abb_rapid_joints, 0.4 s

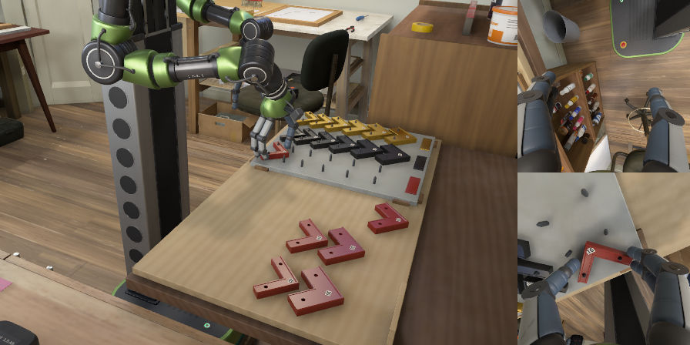R joints -12 -21 121 32 -76 125, 345 -106 940, 0 0 -100, -41 -91 0, 70, tips 0 -44 145, 12 41 146, -12 46 147. L joints -11 -51 133 1 -106 -3, 136 202 917, 26 -10 -96, -94 22 -27, 126, tips 0 75 145, 12 -74 147, -12 -74 147. Torso joints 762. Base. Camera 713 -1052 1420, -35 81 -48, 91 41 3
T_ROB_R: MoveAbsJ [-12.0,-21.4,121.5,32.2,-76.2,125.3], vmax, fine, tool0;
T_ROB_R: g_MoveTo 70.2;
T_ROB_R: Set_thumb [0.0,-43.7,145.4];
T_ROB_R: Set_index [11.5,40.9,146.4];
T_ROB_R: Set_middle [-11.5,46.5,146.7];
T_ROB_L: MoveAbsJ [-11.1,-50.9,132.6,0.7,-106.0,-3.0], vmax, fine, tool0;
T_ROB_L: g_MoveTo 126.1;
T_ROB_L: Set_thumb [0.0,75.2,145.4];
T_ROB_L: Set_index [11.5,-74.1,146.5];
T_ROB_L: Set_middle [-11.5,-74.1,146.5];
Set_torso [761.8];
Set_base [0.0,0.0,0.0];

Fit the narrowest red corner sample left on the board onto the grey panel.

T_ROB_R: MoveAbsJ [0.4,-18.1,123.2,36.1,-87.5,117.6], vmax, fine, tool0;
T_ROB_R: g_MoveTo 85.6;
T_ROB_R: Set_thumb [0.0,-51.7,145.4];
T_ROB_R: Set_index [11.5,50.9,146.4];
T_ROB_R: Set_middle [-11.5,50.5,146.8];
Set_base [-0.1,0.1,0.0];
